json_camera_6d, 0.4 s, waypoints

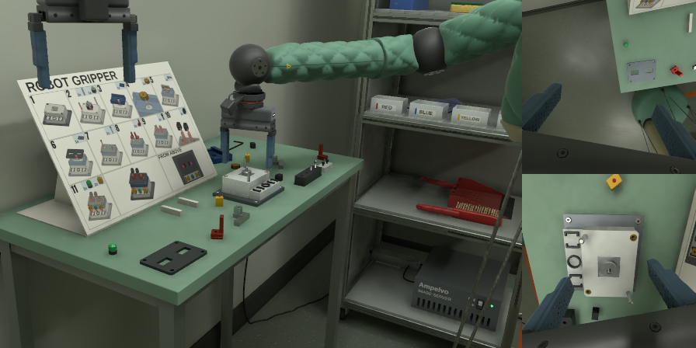R -31 -32 1188, -4 95 31, -97 -12 23, 90. L -240 -136 743, -4 95 32, 79 -16 59, 110. Base. Camera 1224, 4 -95 -32
{"right": {"position": [-0.031, -0.032, 1.188], "rotation": [-0.258, 0.292, -0.921, -0.965, -0.115, 0.234], "gripper": 0.090}, "left": {"position": [-0.240, -0.136, 0.743], "rotation": [-0.610, -0.272, 0.744, 0.791, -0.164, 0.589], "gripper": 0.110}, "base": [0.000, 0.000, 0.000]}

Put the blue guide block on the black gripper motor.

{"right": {"position": [-0.047, -0.093, 1.216], "rotation": [-0.112, 0.303, -0.947, -0.993, -0.072, 0.094], "gripper": 0.091}, "left": {"position": [-0.240, -0.136, 0.743], "rotation": [-0.610, -0.273, 0.744, 0.791, -0.163, 0.589], "gripper": 0.110}, "base": [0.000, 0.000, 0.000]}
